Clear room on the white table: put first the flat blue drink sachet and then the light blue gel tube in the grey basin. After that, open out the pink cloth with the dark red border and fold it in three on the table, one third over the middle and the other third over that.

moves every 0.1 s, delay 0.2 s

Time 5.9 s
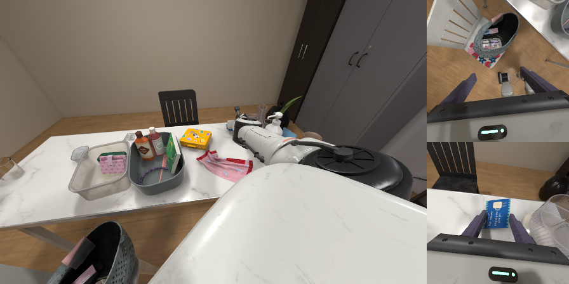C540 R530644465491564576599500511060e525570345 L403573245500600500558500581128e400505170

hold
R500501500500500500493
hold
R500501500500500500493
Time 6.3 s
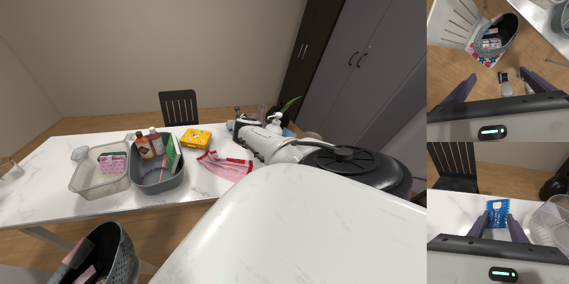C540 R530644465491564576599500511048e525570345 L403573245500600500558500581128e400505170

hold
R500501500500500500493
hold
R501501500499500499493
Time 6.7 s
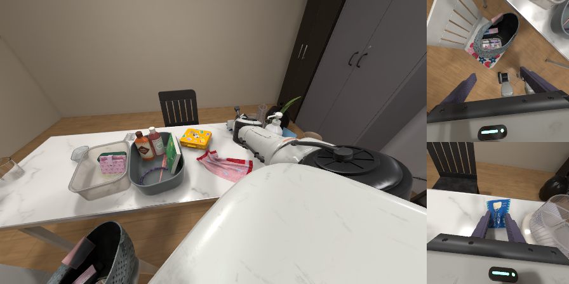C539 R530644465491564576599500511035e525571345 L403573245500600500558500581128e400505170

hold
R500500500500500500493
hold
R500500500500500500493
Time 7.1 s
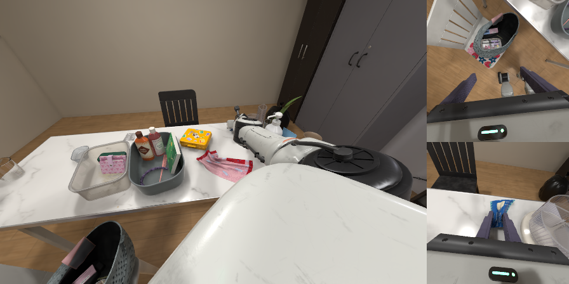C539 R530644465492565576599500511022e526571345 L403573245500600500558500581128e400505170

hold
R500501500500500500493
hold
R501501500500500500497
